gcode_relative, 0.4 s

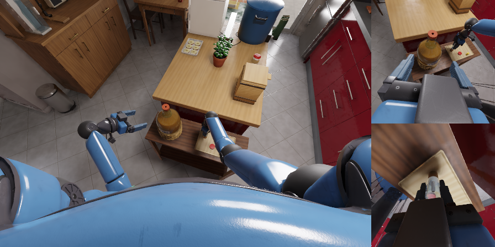R 520 -174 804, 0 0 -100, 69 -72 0, 33. L 470 223 1124, 53 -63 -57, -77 -64 0, 94. Camera 95 -3 1752, 47 -2 -88, -4 -100 0

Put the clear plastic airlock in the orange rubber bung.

T1 G91 G1 X0.6 Y0.5 Z16.7 A0.0 B0.0 C0.0 S0.0
